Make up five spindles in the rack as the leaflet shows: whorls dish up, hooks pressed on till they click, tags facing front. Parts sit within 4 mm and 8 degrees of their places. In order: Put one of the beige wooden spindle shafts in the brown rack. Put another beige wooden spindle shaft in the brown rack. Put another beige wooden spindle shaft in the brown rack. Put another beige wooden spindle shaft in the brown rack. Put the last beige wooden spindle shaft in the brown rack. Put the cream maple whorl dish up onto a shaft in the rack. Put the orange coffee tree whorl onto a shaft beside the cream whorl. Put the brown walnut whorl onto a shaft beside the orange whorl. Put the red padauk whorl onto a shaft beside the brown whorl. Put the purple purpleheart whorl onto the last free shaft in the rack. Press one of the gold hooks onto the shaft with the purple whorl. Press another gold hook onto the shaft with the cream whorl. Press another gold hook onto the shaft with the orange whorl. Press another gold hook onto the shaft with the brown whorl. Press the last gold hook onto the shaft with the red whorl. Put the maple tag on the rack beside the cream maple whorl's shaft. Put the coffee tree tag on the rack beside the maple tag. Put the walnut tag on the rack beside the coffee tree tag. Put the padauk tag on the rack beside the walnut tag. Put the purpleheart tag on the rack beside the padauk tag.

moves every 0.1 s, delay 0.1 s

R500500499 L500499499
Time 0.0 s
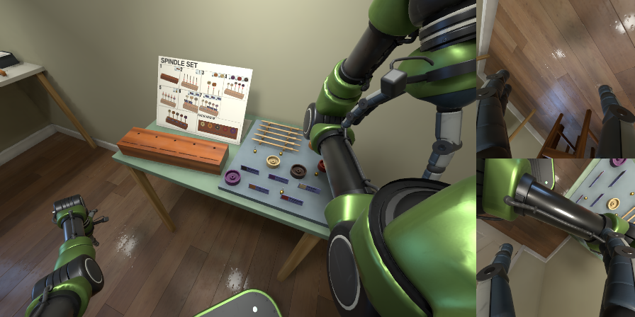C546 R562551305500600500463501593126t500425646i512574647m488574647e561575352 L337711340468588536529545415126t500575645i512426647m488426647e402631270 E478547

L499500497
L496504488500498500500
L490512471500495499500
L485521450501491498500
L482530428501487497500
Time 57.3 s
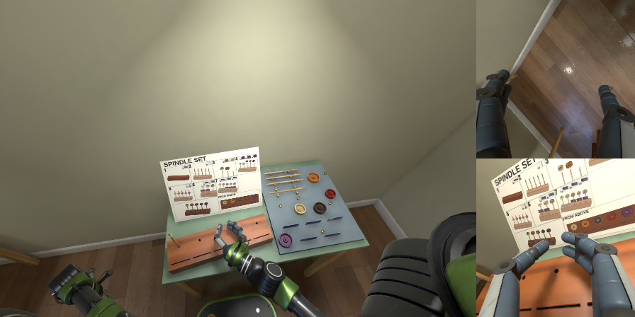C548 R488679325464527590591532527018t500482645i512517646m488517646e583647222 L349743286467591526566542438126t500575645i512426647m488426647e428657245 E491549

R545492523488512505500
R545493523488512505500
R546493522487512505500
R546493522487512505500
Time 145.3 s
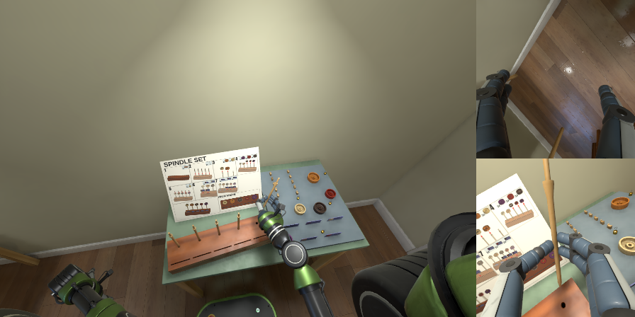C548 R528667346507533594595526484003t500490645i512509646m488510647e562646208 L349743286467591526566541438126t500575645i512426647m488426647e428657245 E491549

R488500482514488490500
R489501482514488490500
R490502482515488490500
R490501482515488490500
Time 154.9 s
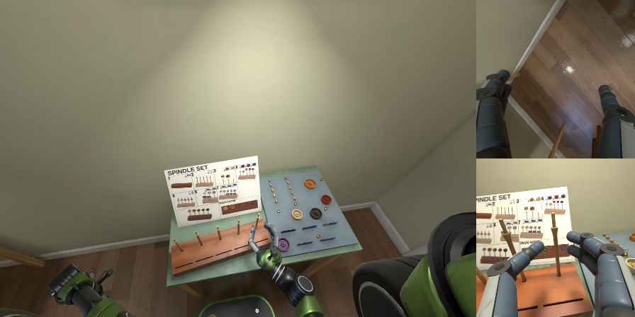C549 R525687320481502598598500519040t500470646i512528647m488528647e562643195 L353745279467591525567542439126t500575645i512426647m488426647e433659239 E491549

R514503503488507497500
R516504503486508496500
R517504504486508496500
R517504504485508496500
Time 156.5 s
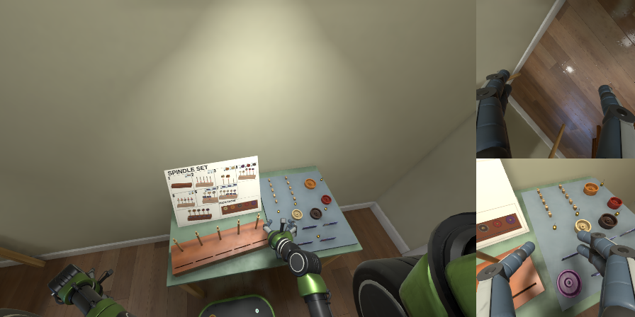C549 R547695329522562575598488482062t500460646i512539647m488539647e560645198 L353745279467591525567542439126t500575645i512426647m488426647e433659239 E491549

R519505513487511501500
R518506513486511503500
R518506513486509505500
R517505513486508507500
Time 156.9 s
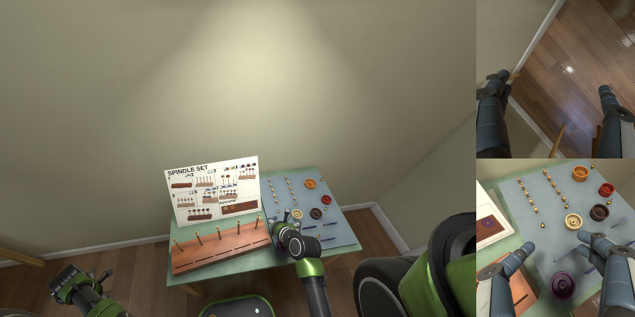C549 R553698333529573561595486471062t500460646i512539647m488539647e557650206 L353745279467591525567541439126t500575645i512426647m488426647e433659239 E491549

R518505513486506508500
R518505513486506509500
R518506514486505509500
R518506514486505510500
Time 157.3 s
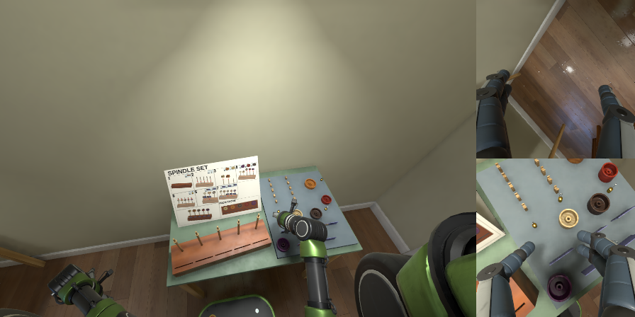C549 R559700337526585546594490466062t500460646i512539647m488539647e552655218 L353745279467591525567541439126t500575645i512426647m488426647e433659239 E491549

R518507514486505510500
R518506513486506510500
R518506513486506510500
R518506513486506509500
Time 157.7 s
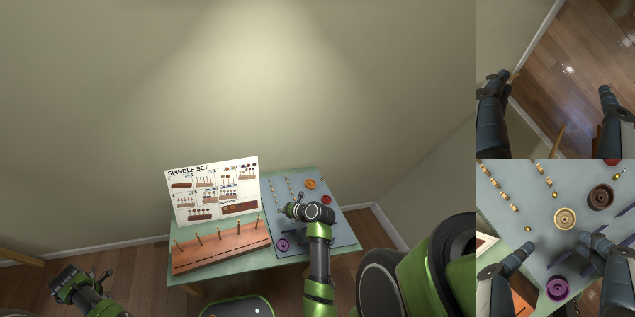C549 R564703342518594530592495462062t500460646i512539647m488539647e552659233 L353745279467591525567541439126t500575645i512426647m488426647e433659239 E491549

R518506514486505509500
R518506514486505509500
R518506514487505510500
R517507513487505509500
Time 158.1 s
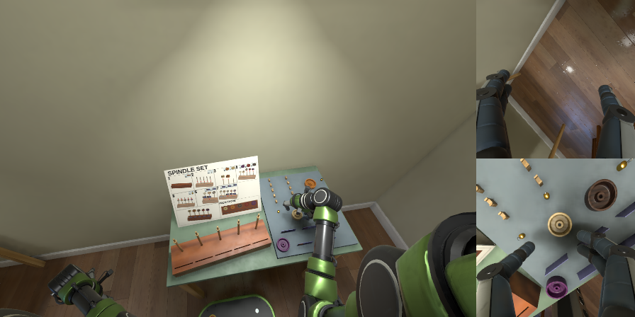C549 R570705346508599513590498457062t500460646i512539647m488539647e555660248 L353745279467591525567541439126t500575645i512426647m488426647e433659239 E491549

R514512510490504507500
R510516506493503505500
R505518502496502503500
R502514501
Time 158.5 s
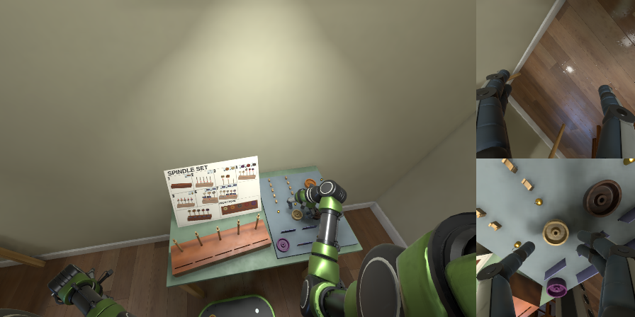C549 R574710349500600501588500453062t500460646i512539647m488539647e559659259 L353745279467591525567541439126t500575645i512426647m488426647e433659238 E491549

R500509500
hold
hold
hold
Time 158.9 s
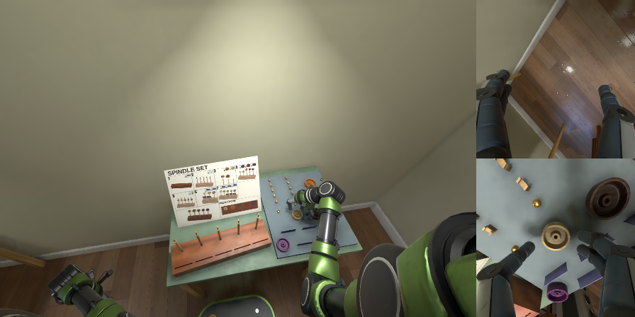C549 R574713350500600500588500452062t500460646i512539647m488539647e559659261 L353745279467591525567541439126t500575645i512426647m488426647e433659238 E491549

R500501499
R501504498
R501508498
R501511499
R501513499
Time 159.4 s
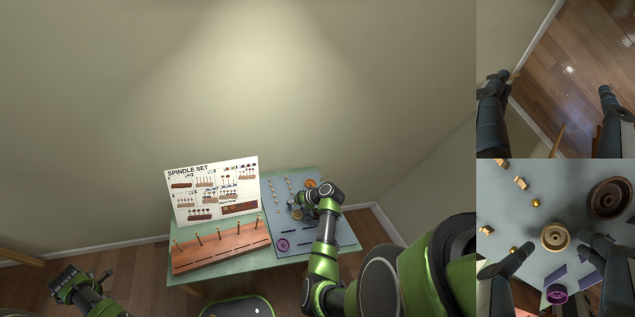C549 R574715350500600500588500452062t500460646i512539647m488539647e559659260 L353745279467591525567541439126t500575645i512426647m488426647e433659238 E491549

R501514499
R501511499
R500508499
hold
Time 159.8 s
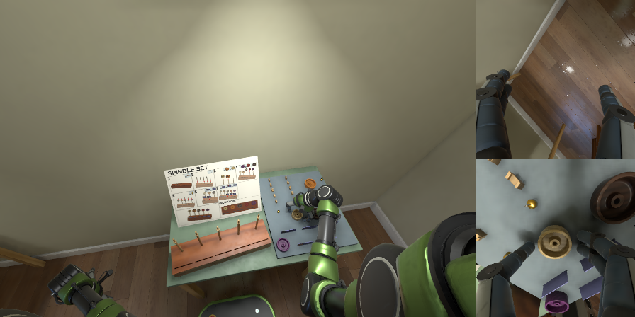C549 R575719349500600500588500452062t500460646i512539647m488539647e559659260 L353745279467591525567541439126t500575645i512426647m488426647e433659238 E491549

hold
hold
Rt500504500i500496500m500496500
R501500499t500505500i500495500m500495500
Rt500505500i500495500m500495500
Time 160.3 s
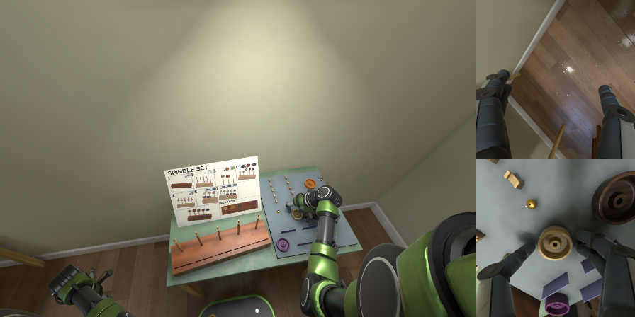C549 R574720350500600500588500452059t500462646i512538647m488538647e559659260 L353745279467591525567541439126t500575645i512426647m488426647e433659238 E491549

Rt500505500i500495500m500495500
Rt500505500i500495500m500495500
Rt500505500i500495500m500495500
Rt500505500i500495500m500495500
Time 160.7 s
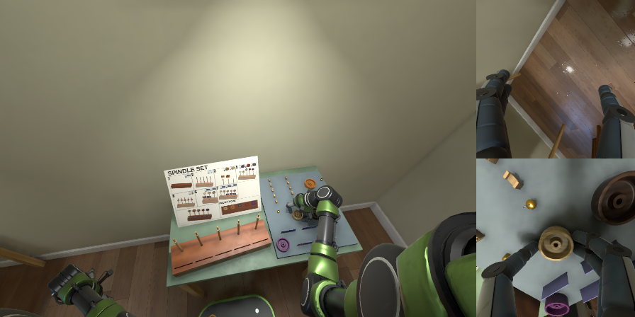C549 R575720349500600500588500452047t500468646i512532647m488532647e559659260 L353745279467591525567541439126t500575645i512426647m488426647e433659238 E491549

Rt500501500i500499500m500495500
Rt500503499i500498499m500498499
Rt500508498i500495499m500496499
Rt500512497i500492498m500493498
Ri500491498m500492498
Rt500511497m500491498
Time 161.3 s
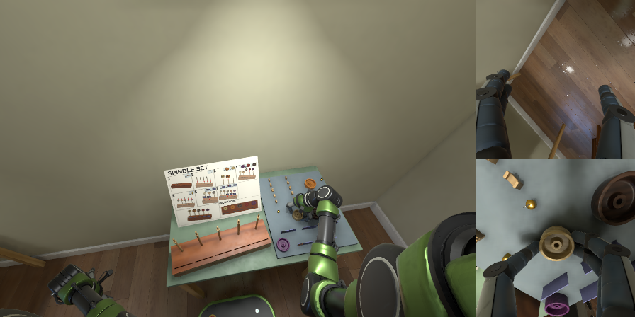C549 R575720349500600500588500452043t500470645i512531646m488530646e559659260 L353745279467591525567541439126t500575645i512426647m488426647e433659238 E491549

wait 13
R500494499
R500488498
R499477498
R497468496501499500500
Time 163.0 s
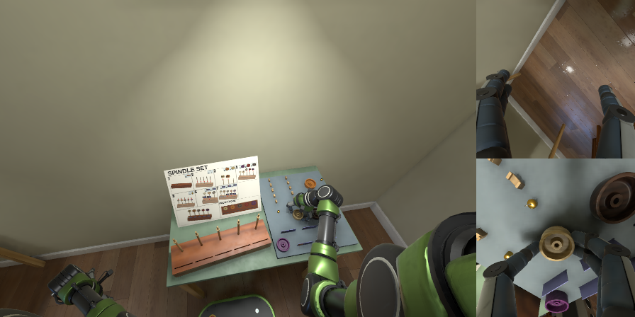C549 R574718349500600500588500452043t500470645i512531646m488530646e559659260 L353745279467591525567541439126t500575645i512426647m488426647e433659238 E491549

R489462491501498500500
R481459485501497500500
R474459481501496500500
R470459478501495500500
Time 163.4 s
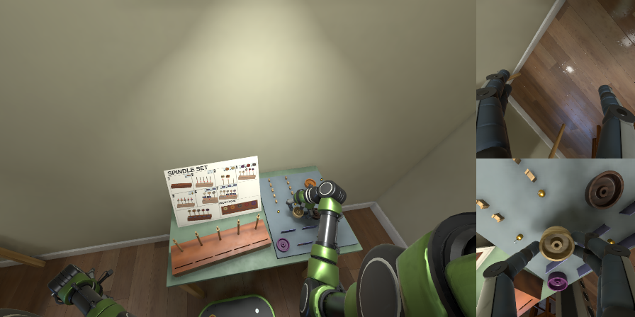C549 R570705346500600501589501454043t500471645i512531646m488530646e558660257 L353745279467591525567541439126t500575645i512426647m488426647e433659238 E491549

R469459478501495500500
R470458477501495501500
R470458479501495501500
R470458480501495501500
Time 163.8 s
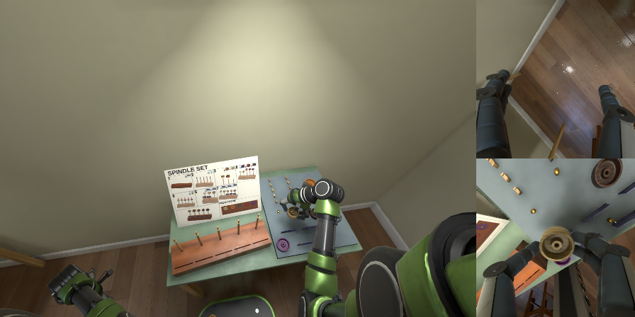C549 R560691339500600503591501459043t500471645i512531646m488530646e555660251 L353745279467591525567541439126t500575645i512426647m488426647e433659238 E491549

R469459479500495500500
R468461478500495501500
R465465478500494501500
R462470479500494501500
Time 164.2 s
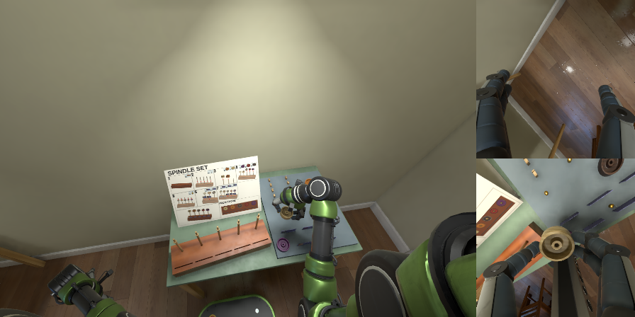C549 R549677332500600504594502465043t500471645i512531646m488530646e555660247 L353745279467591525567541439126t500575645i512426647m488426647e433659238 E491549

R458475479500493500500
R455479480500493500500
R452483481499492500500
R450485481499492500500
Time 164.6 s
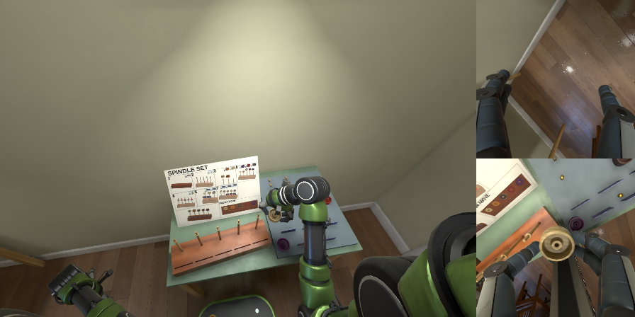C549 R534668325500600504596501472043t500471645i512531646m488530646e555660246 L353745279467591525567541439126t500575645i512426647m488426647e433659239 E491549

R450487482499492500500
R449488483499492501500
R449489484499492501500
R449490485499492501500
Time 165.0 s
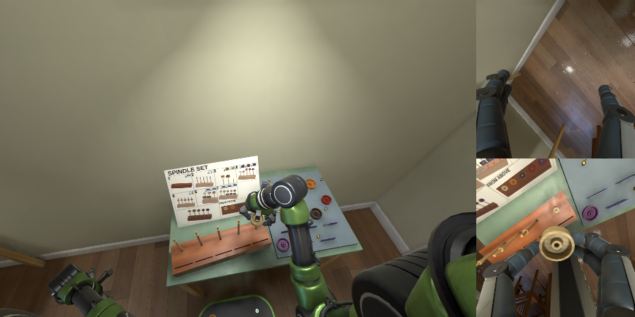C549 R517664319500600503598500482043t500471645i512531646m488530646e555660248 L353745279467591525567541439126t500575645i512426647m488426647e433659239 E491549

R449494484499493500500
R449497484499494501500
R449501484499496501500
R449504484499496501500
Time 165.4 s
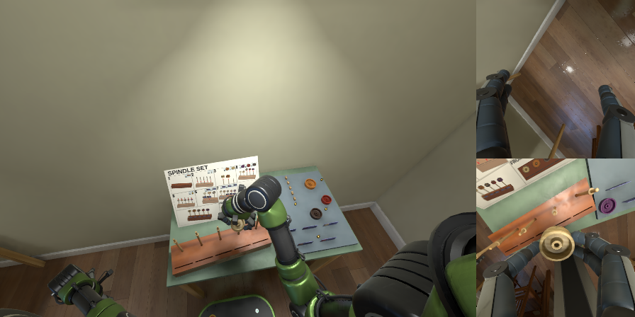C549 R499662314501600502599500490042t500471645i512531646m488530646e553660253 L353745279467591525567541439126t500575645i512426647m488426647e433659238 E491549

R449505484500496501500
R448506484500496501500
R448505485500497501500
R448504485499497501500
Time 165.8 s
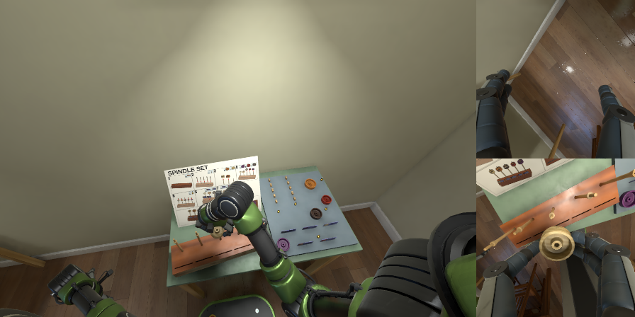C549 R481664309500600502600500494042t500471645i512531646m488530646e548659257 L353745279467591525567541439126t500575645i512426647m488426647e433659238 E491549

R450505485499497501500
R451506485499497501500
R451507486500497501500
R451506486500496501500
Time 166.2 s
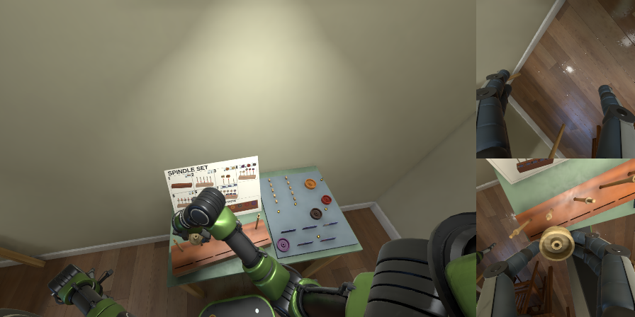C549 R463666304501600500600499498042t500471645i512531646m488530646e540658260 L353745279467591525567541439126t500575645i512426647m488426647e433659238 E491549

R453505486
R458504487500497501500
R469503490
R480502493
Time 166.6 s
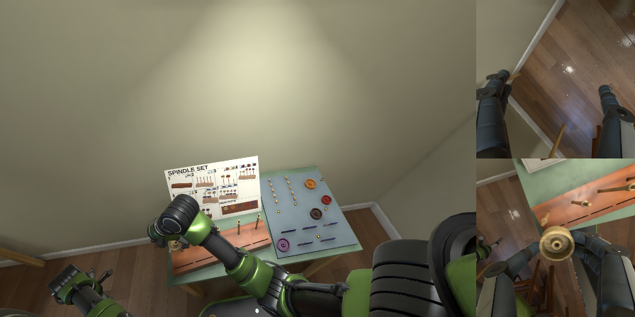C549 R447668300500600500600500502042t500471645i512531646m488530646e531656263 L353745279467591525567541439126t500575645i512426647m488426647e433659238 E491549

R490500496
hold
Rt500509498i500490498m500491498
hold
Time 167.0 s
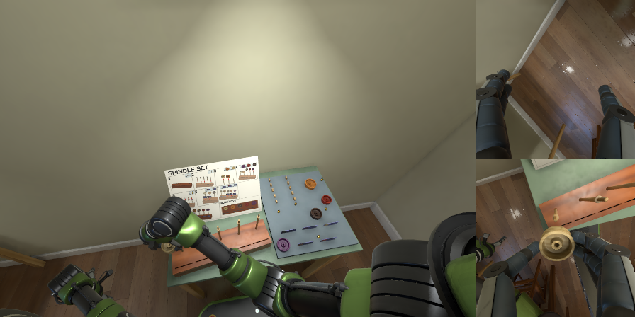C549 R443668299500600500600500502042t500471645i512531646m488530646e528655263 L353745279467591525567541439126t500575645i512426647m488426647e434659238 E491549

hold
R501500501
R501501504
R501502509
R501503513
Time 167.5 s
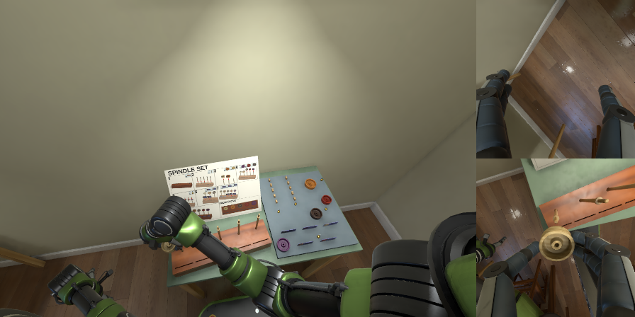C549 R443669299500600500600500502043t500470645i512530646m488530646e528655263 L353745279467591525567541439126t500575645i512426647m488426647e434659238 E491549

R502504516
R502504516
R502504511
R501504505
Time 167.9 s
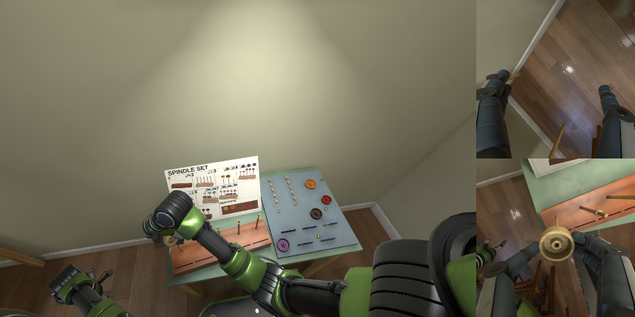C549 R443670305500600500600500502043t500470645i512530646m488530646e527654265 L353745279467591525567541439126t500575645i512426647m488426647e433659238 E491549

R501504501
hold
hold
hold
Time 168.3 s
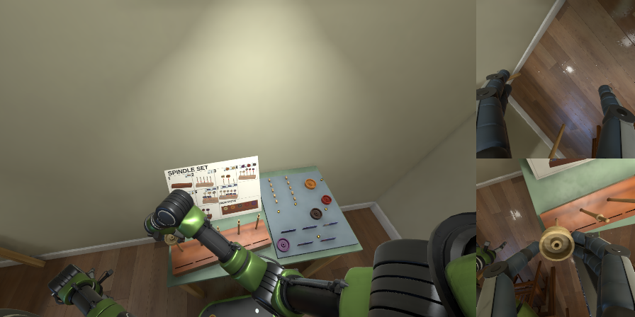C549 R443672306500600500600500502043t500470645i512530646m488530646e527654266 L353745279467591525567541439126t500575645i512426647m488426647e434659238 E491549

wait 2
R501500499
R501501499
R501502498
R502502499
R502502499
hold
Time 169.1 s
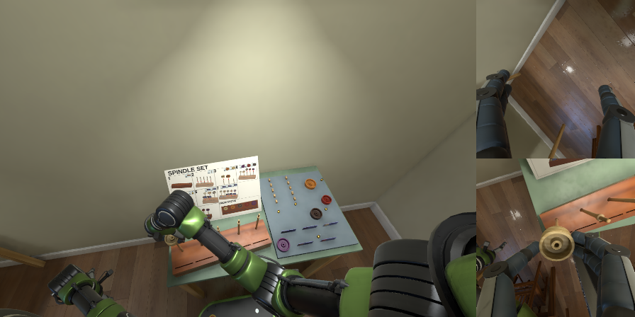C549 R443672306500600500600500502043t500470645i512530646m488530646e528654265 L353745279467591525567541439126t500575645i512426647m488426647e434659238 E491549

R501501499
R501502499
R501503499
R501503499
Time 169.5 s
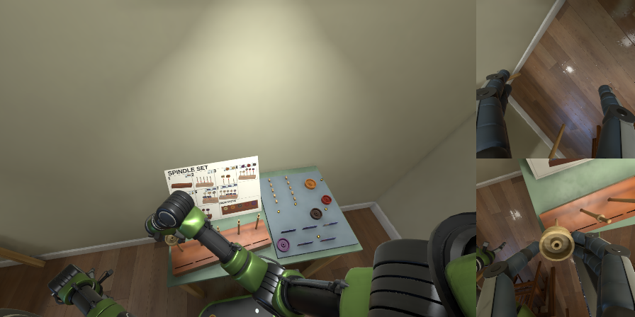C549 R443673306500600500600500502043t500470645i512530646m488530646e528654265 L353745279467591525567541439126t500575645i512426647m488426647e433659238 E491549

R501504499
R501504499
R501505499
R501505499
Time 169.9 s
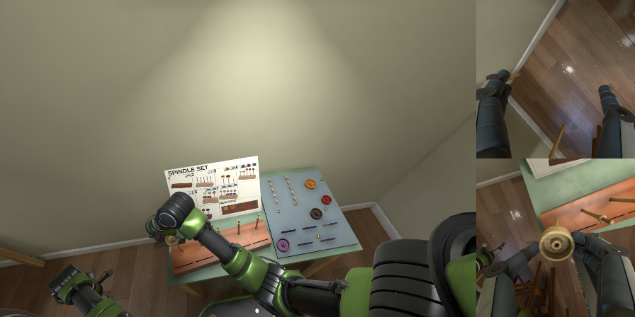C549 R443675306500600500600500502043t500470645i512530646m488530646e528655265 L353745279467591525567541439126t500575645i512426647m488426647e434659238 E491549

R501506499
R501506499
R501506499
R501505499
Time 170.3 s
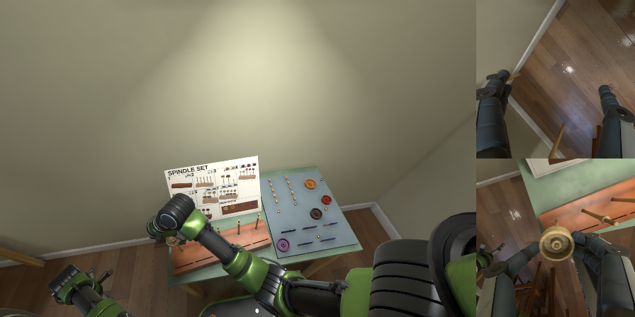C549 R443677306500600500600500502043t500470645i512530646m488530646e529655265 L353745279467591525567541439126t500575645i512426647m488426647e434659238 E491549

R501504499
R502503499
R502502499
R501499499
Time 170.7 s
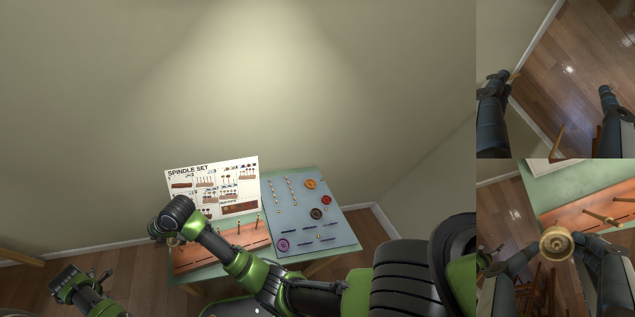C549 R443678306500600500600500502042t500470645i512530646m488530646e530655264 L353745279467591525567541439126t500575645i512426647m488426647e433659238 E491549

R501499499
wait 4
Ri500491498
Rt500504499i500496499m500496499
Rt500499500i500501500m500501500
Rt500499500i500502500m500502500
Rt500498500i500503500m500503500
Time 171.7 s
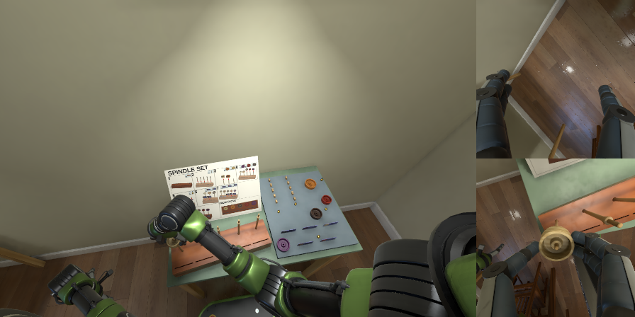C549 R443678306500600500600500502045t500469645i512531646m488531646e530655264 L353745279467591525567541439126t500575645i512426647m488426647e433659238 E491549

Rt500497500i500504500m500504500
Rt500490500i500509500m500509500
Rt500487500i500511500m500512500
hold
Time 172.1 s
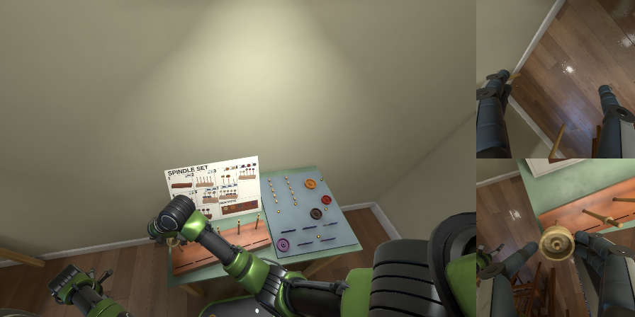C549 R443678306500600500600500502058t500462645i512538646m488537646e530655264 L353745279467591525567541439126t500575645i512426647m488426647e433659238 E491549

hold
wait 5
R502498500t500500501
R502496500
R502491500
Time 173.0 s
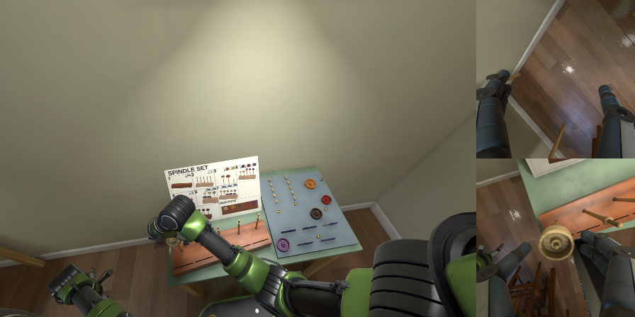C549 R443678306500600500600500502073t500454645i512544646m488544646e530655264 L353745279467591525567541439126t500575645i512426647m488426647e433659238 E491549

R501487499
R501483499
R501482499
R501484499
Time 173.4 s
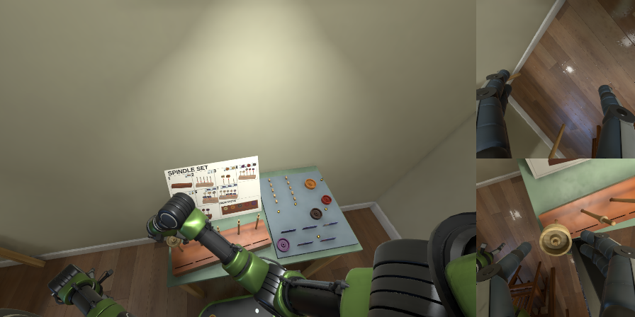C549 R443675306500600501600500502072t500455646i512544646m488544646e529655265 L353745279467591525567541439126t500575645i512426647m488426647e433659238 E491549

R501488499
R501492499
hold
hold
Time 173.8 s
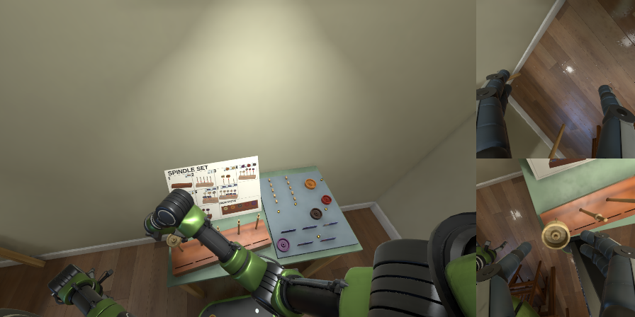C549 R443670306500600501600500502072t500455646i512544646m488544646e527654266 L353745279467591525567541439126t500575645i512426647m488426647e433659238 E491549

hold
R502500500
R506499502
R511498505500501500500
R522495510500503500500
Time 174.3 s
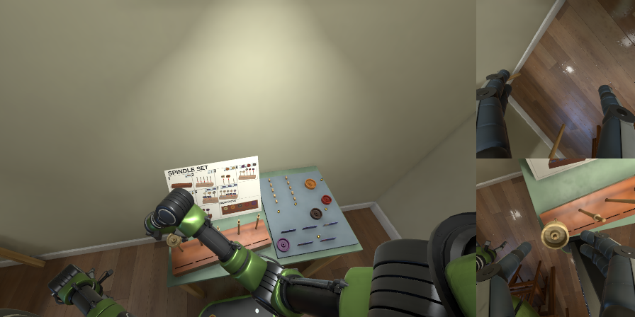C549 R444670306500600500600500502072t500455646i512544646m488544646e527654266 L353745279467591525567541439126t500575645i512426647m488426647e434659238 E491549

R533494516500505500500
R543492522500507500500
R548490526500508500500
R552490527500508500500
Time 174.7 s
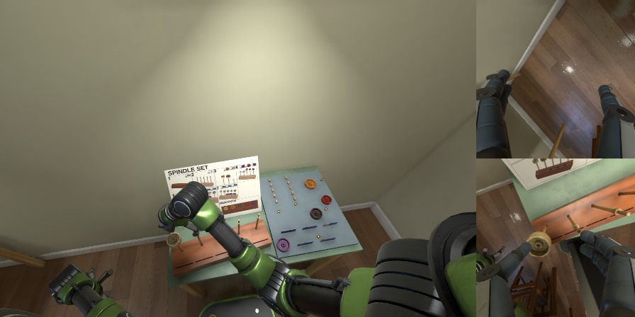C549 R455668312499600500600501496072t500455646i512544646m488544646e532655266 L353745279467591525567541439126t500575645i512426647m488426647e434659238 E491549

R552491528500508500500
R553492527500508499500
R552493527500509499500
R553495527500509499500
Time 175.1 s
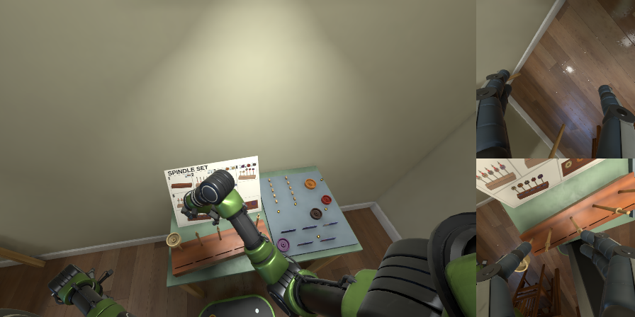C549 R472665322499600500599501486072t500455646i512544646m488544646e538657266 L353745279467591525567541439126t500575645i512426647m488426647e433659238 E491549

R553498528500508499500
R553502530500508500500
R553506530500508500500
R553511530500508500500
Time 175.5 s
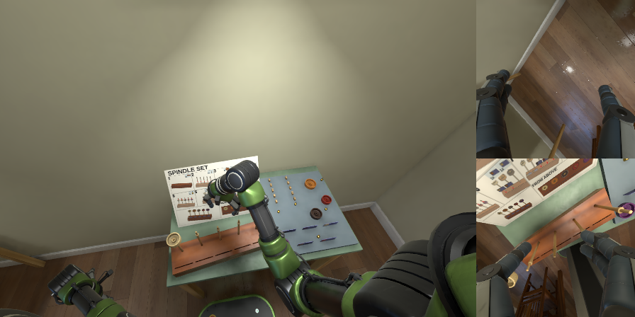C549 R490665332499600500597501476072t500455646i512544646m488544646e544658267 L353745279467591525567541439126t500575645i512426647m488426647e433659238 E491549

R553514529500508499500
R552516528500508499500
R552516527501508499500
R552517526501507499500
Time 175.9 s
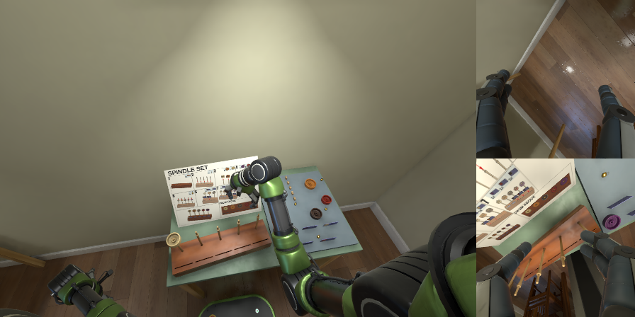C549 R508669342499600499594501467072t500455646i512544646m488544646e548658267 L353745279467591525567541439126t500575645i512426647m488426647e433659238 E491549

R552518526501507499500
R551519527500507500500
R550518528500508500500
R550518529500508500500
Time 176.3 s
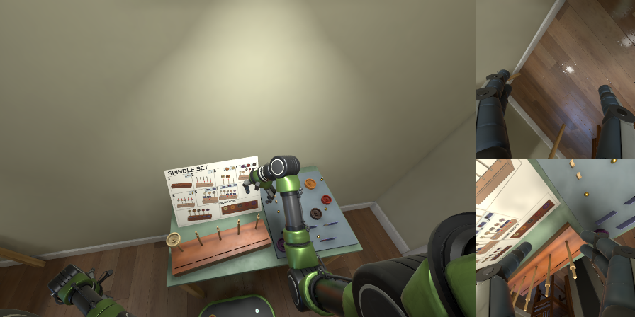C549 R525676352499600499591500459072t500455646i512544646m488544646e552658267 L353745279467591525567541439126t500575645i512426647m488426647e433659238 E491549

R551517529501508499500
R552517528501508499500
R553516528501508499500
R553517528501508499500
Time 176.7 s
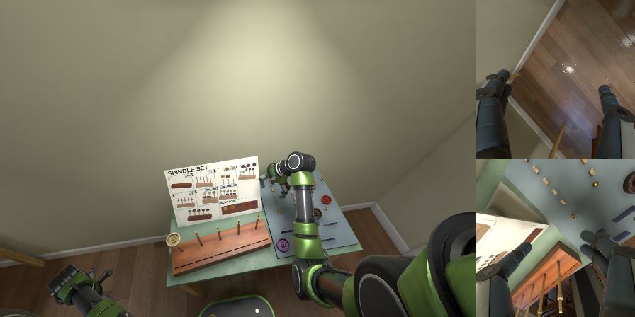C549 R542682362499600500587500451072t500455646i512544646m488544646e555657272 L353745279467591525567541439126t500575645i512426647m488426647e433659238 E491549

R552518528500507499500
R552518528500507500500
R551517527501508500500
R551518526501509500500
